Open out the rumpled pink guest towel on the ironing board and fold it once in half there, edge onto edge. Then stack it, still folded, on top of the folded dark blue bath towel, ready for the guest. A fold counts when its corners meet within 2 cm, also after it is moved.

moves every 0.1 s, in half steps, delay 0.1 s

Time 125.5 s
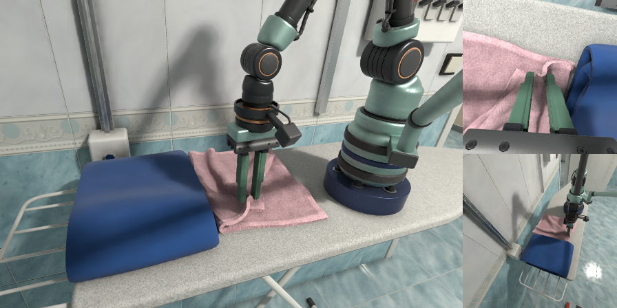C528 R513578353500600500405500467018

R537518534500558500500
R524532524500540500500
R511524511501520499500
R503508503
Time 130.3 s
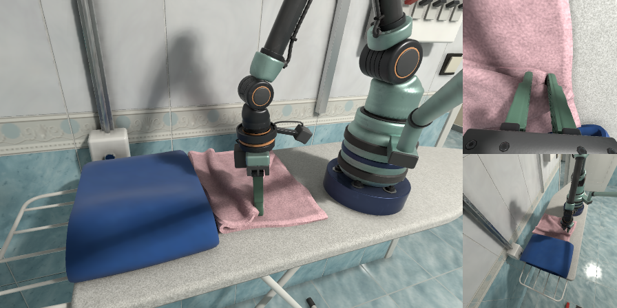C528 R518591360512599504495504400013

R499502501500500500504
hold
hold
hold
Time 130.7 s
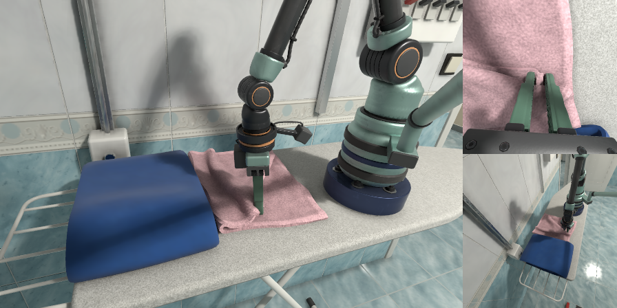C528 R518591360512599504495504400016

R500502500500500500492
R500502500500500500492
R500502500500500500492
R500502500499500501495
hold
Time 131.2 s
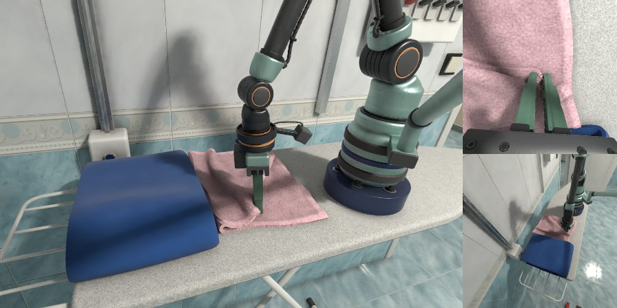C528 R518591360512599504495504400007

R499502501500500500500
hold
hold
hold
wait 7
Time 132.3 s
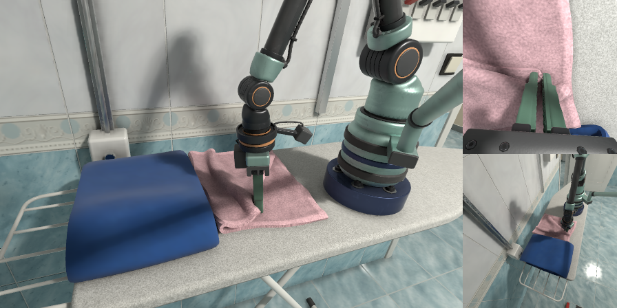C528 R518591360512599504495504400007

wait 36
R503492500496498510500
R507478501494496517500
R511468503494496517500
R514462503497494511500
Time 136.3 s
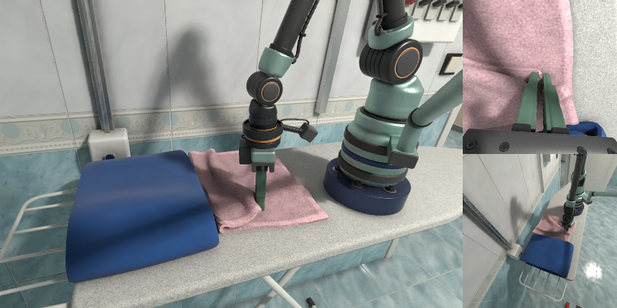C528 R519588360504600501497501400007

R520462503499494501500
R525464503503494494500
R524470501504494490500
R518476501503494489500
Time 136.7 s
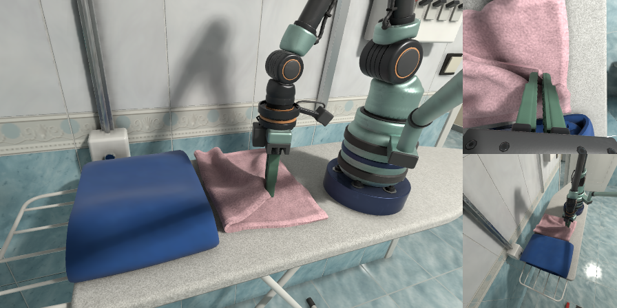C528 R524579361503600501501501400006

R510486501
R504496501
hold
hold
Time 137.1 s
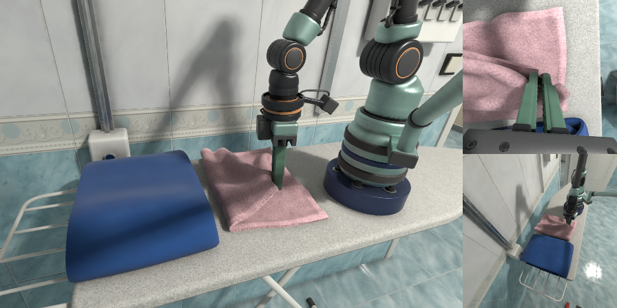C528 R526577361507600502503502400006

hold
hold
R487510499499502504500
R476520499496506510500
R470526499496508510500
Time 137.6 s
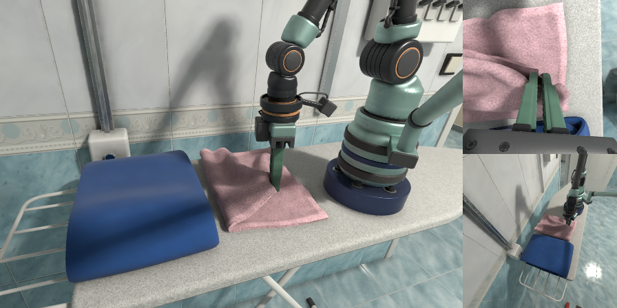C528 R523579361504600501501501400006

R467530499497508508500
R466534500499506504500
R469534500499506501500
R475528500
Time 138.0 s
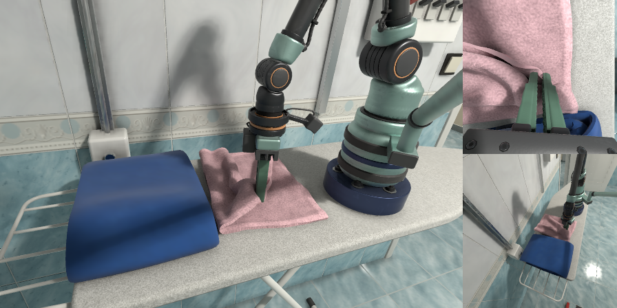C528 R516586361500600500496500400006

R482522499499502501500
R490512499
hold
hold
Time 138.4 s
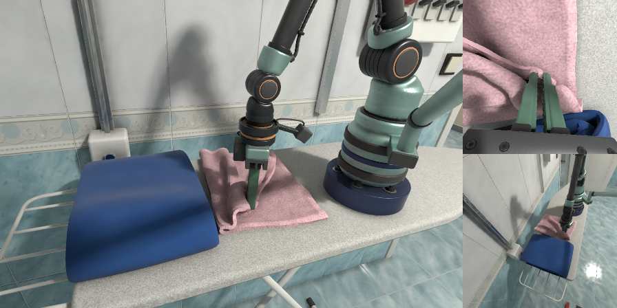C528 R514589361500600500495500400006

hold
R499500499500500500503
R499498499500500500511
R500496500
R500496500
hold
